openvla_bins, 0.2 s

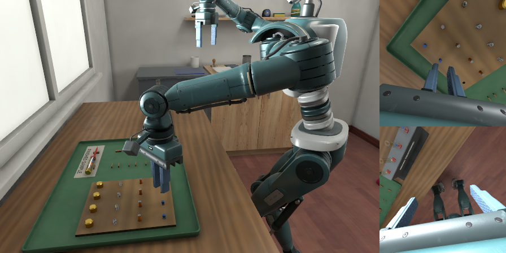R 72 -353 1163, 0 93 38, 55 -32 77, 110. L -69 140 663, 0 93 38, -67 -28 69, 20. Base. Camera 442, 0 -93 -38

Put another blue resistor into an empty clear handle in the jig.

128 128 128 128 128 128 255 129 138 128 128 128 128 45 128 128 128
